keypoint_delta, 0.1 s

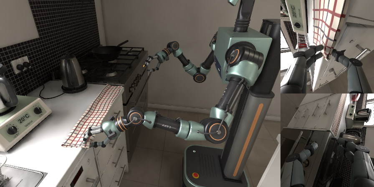R 56 431 1154, -74 51 -43, -44 -86 -25, 52, tips 0 -35 146, 12 34 147, -12 34 147. L -230 532 534, -87 47 -14, 46 88 7, 19, tips 0 18 145, 12 -18 147, -12 -19 147. Camera 1432, -1 49 87, 100 2 0

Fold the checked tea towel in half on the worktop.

R500500500502504501498496499t500500500i500500500m500500500 L501496499497494499504508501t500496500i500506500m500505500
